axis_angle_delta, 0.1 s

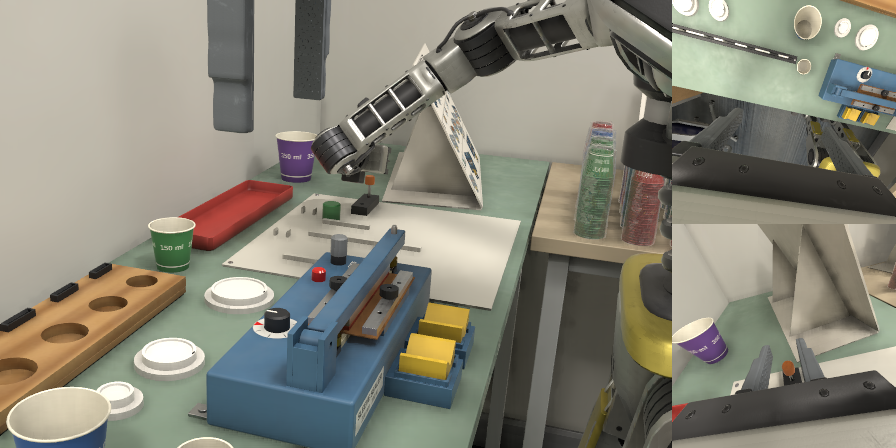R 484 -527 910, -4 -95 -30, -100 4 0, 34. L 302 393 1182, 0 0 -100, 0 -100 0, 110. Base. Camera 122 837 1261, 28 -90 -32, -95 -31 4

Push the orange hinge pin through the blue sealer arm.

right position: 0.0 0.0 -0.3; rotation: 0.70 0.34 0.63 0.1
left position: 0.0 0.0 0.0
base: 0.0 0.0 0.0
